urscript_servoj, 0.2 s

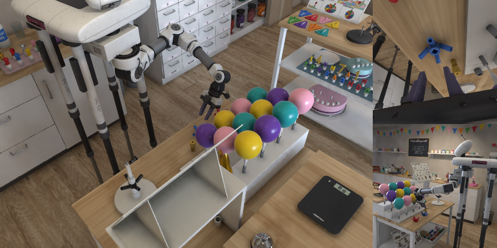R joints -100 93 106 114 62 77 97, 524 195 884, -14 -50 -85, 97 -24 -2, 36. Torso joints 687. Base. Camera 1250 -767 2004, -47 54 -70, 78 63 -5
servoj([-1.7414, 1.6282, 1.8559, 1.9968, 1.0744, 1.3387, 1.6996])
rq_move(172)
set_torso([0.687])
set_base([0.000, 0.000, 0.0000])

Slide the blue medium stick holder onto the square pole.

servoj([-1.7489, 1.5926, 1.8803, 1.8844, 1.1016, 1.3357, 1.7662])
